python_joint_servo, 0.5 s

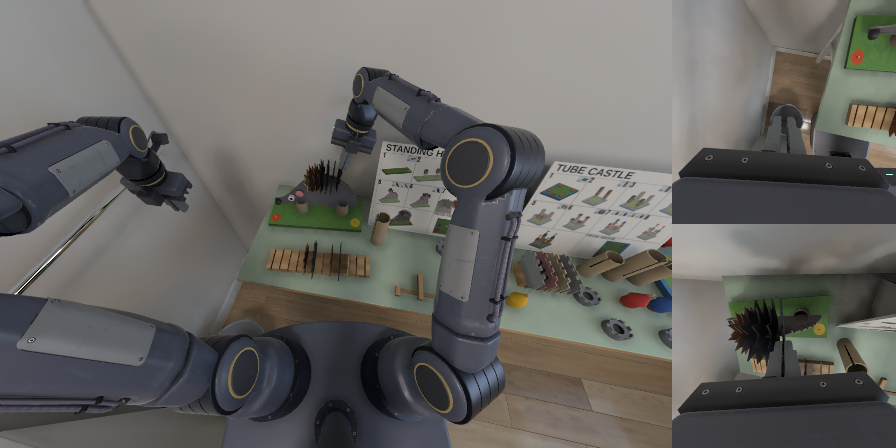R joints -21 44 -1 58 -5 78 26, 575 -22 243, 3 26 -97, -8 -96 -26, 2. L joints -1 4 -16 98 -25 63 -14, 416 400 240, 16 12 -98, -8 -99 -14, 7. Torso joints 479. Base. Head 0 54. Camera 45 1 682, 58 0 -82, 0 -100 0
right.servo_j([-0.373, 0.776, -0.019, 1.012, -0.082, 1.358, 0.456])
right.gripper.move(0.002)
left.servo_j([-0.018, 0.069, -0.286, 1.707, -0.433, 1.108, -0.242])
left.gripper.move(0.007)
torso.move(0.479)
base.move(0.000, 0.000, 0.000)
head.move(-0.002, 0.951)

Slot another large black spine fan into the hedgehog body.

right.servo_j([-0.371, 0.785, -0.020, 1.035, -0.082, 1.327, 0.457])
right.gripper.move(0.000)
left.gripper.move(0.009)
head.move(-0.003, 0.950)
